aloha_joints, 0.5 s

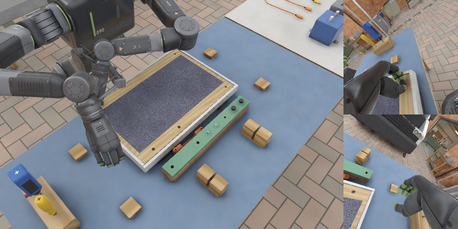R joints 127 64 -117 111 -112 68 -113, 521 -326 181, 1 0 -100, 97 -26 0, 30, tips 15 25 124, 21 69 125, 4 70 125, -13 70 121, -28 72 109. L joints 85 -8 -93 111 50 -69 54, 248 -222 71, 0 0 -100, -34 94 0, 9, tips 14 -35 124, 24 -60 125, 6 -57 125, -10 -43 56, -22 -42 51. Torso joints 225. Base. Camera 925 -498 904, -42 43 -80, 71 70 0
[1.477, -0.143, -1.621, 1.938, 0.866, -1.210, 0.939, 0.09, 0.014, -0.035, 0.124, 0.024, -0.060, 0.125, 0.006, -0.057, 0.125, -0.010, -0.043, 0.056, -0.022, -0.042, 0.051, 2.213, 1.109, -2.050, 1.945, -1.946, 1.189, -1.969, 0.31, 0.015, 0.025, 0.124, 0.021, 0.069, 0.125, 0.004, 0.070, 0.125, -0.013, 0.070, 0.121, -0.028, 0.072, 0.109, 0.225, 0.000, 0.000, 0.000]

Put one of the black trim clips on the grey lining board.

[1.475, -0.143, -1.624, 1.938, 0.865, -1.210, 0.940, 0.13, 0.014, -0.034, 0.124, 0.024, -0.062, 0.125, 0.006, -0.060, 0.125, -0.010, -0.042, 0.056, -0.022, -0.042, 0.051, 2.213, 1.110, -2.050, 1.945, -1.946, 1.189, -1.969, 0.31, 0.015, 0.025, 0.124, 0.021, 0.069, 0.125, 0.004, 0.069, 0.125, -0.013, 0.069, 0.121, -0.028, 0.071, 0.109, 0.225, 0.000, 0.000, 0.000]
